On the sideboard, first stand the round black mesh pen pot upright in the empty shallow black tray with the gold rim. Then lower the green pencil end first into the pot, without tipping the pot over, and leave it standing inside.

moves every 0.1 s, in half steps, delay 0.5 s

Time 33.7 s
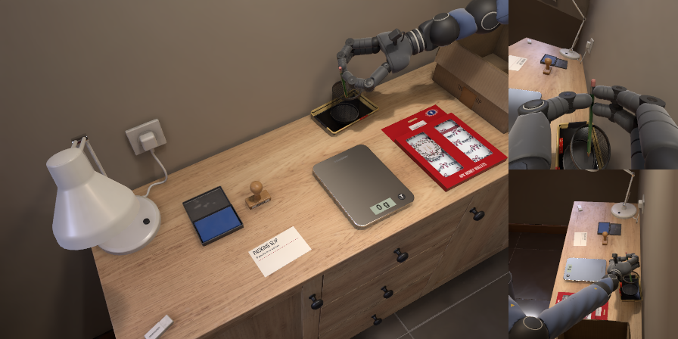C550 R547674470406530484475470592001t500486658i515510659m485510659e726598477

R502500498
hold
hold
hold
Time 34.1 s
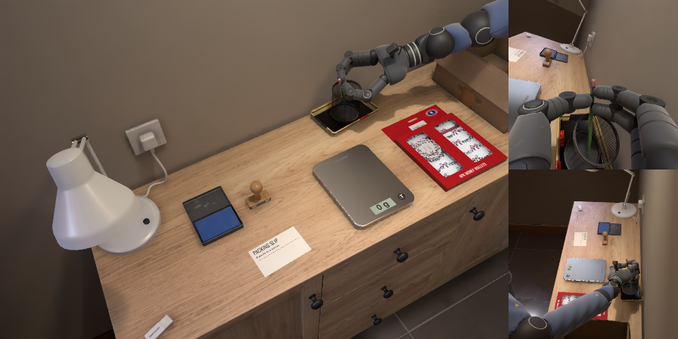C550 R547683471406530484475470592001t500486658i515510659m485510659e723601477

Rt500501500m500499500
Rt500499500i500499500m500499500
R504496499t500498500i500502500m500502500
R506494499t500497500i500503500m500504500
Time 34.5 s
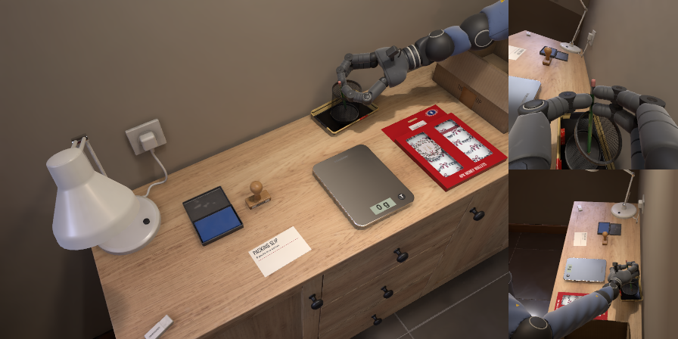C550 R548685471406530484475470592001t500486658i515510659m485510659e723602477

Rt500495500i500507500m500507500
R504494497t500488500i500514500m500514500
R510494500t500489500i500514500m500514500
R521490502
R537480503t500496501i500505501
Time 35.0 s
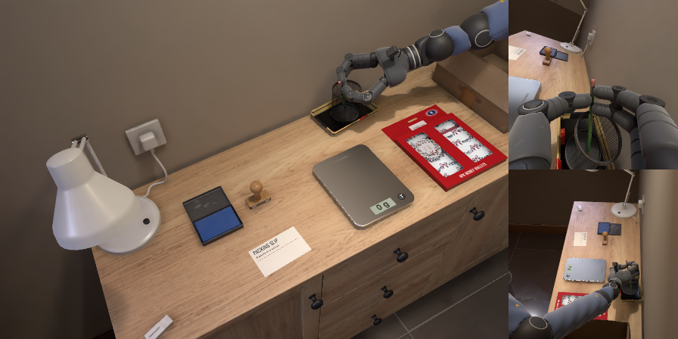C550 R548685471406530484475470592001t500486658i515509659m485509660e723602477

R550468504
R563458508t500499500
R565452507
R563446508
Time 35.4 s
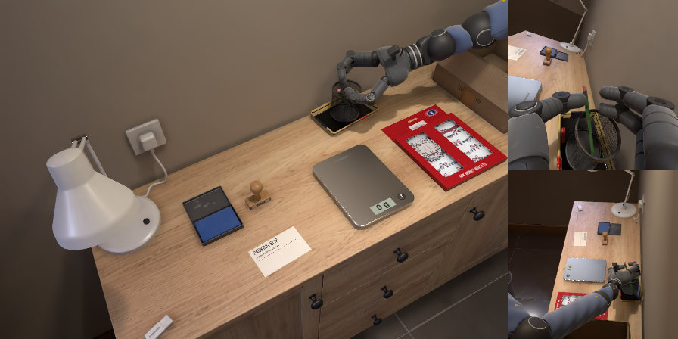C550 R549684471406530484475470592023t500475658i515521659m485522659e724601477

R557446507
R544458505
R527472501
R513484502
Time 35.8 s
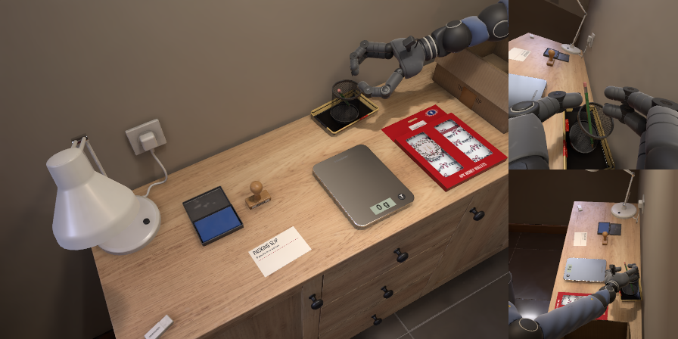C550 R559679473406530485476470592032t500471659i515526660m485527660e733593476

hold
hold
hold
hold
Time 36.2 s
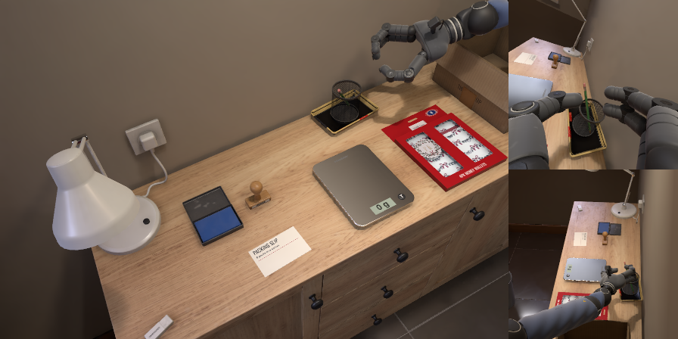C550 R571669474406530485475470592032t500472658i515526660m485527660e744583474

hold
hold
hold
hold
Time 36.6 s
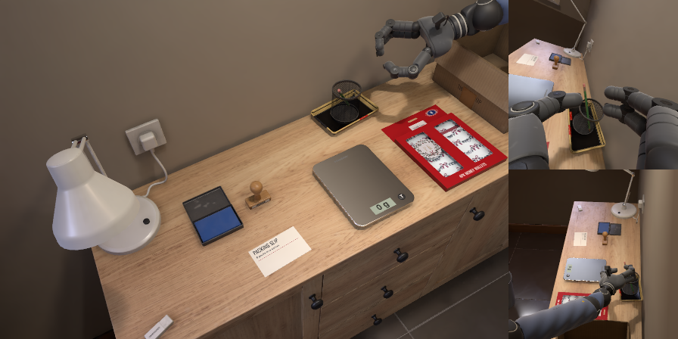C550 R572667475406530484475470592032t500472658i515526660m485527660e745581473

hold
hold
hold
hold
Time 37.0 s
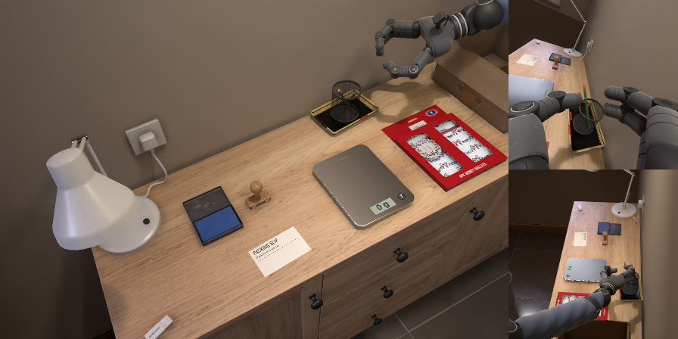C550 R572667475406530484475470592032t500472658i515526660m485527660e745581473

hold
hold
hold
hold
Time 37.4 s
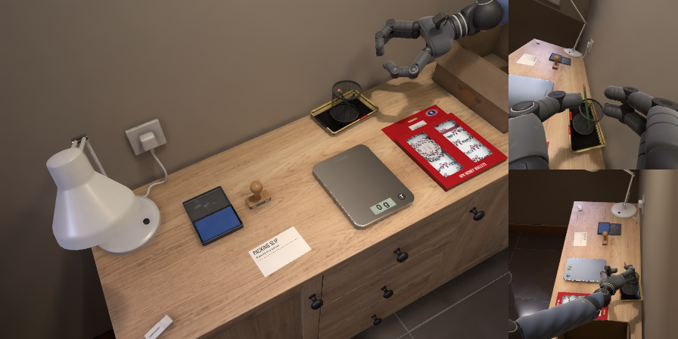C550 R572667475406530484475470592032t500472658i515526660m485527660e745581473

done
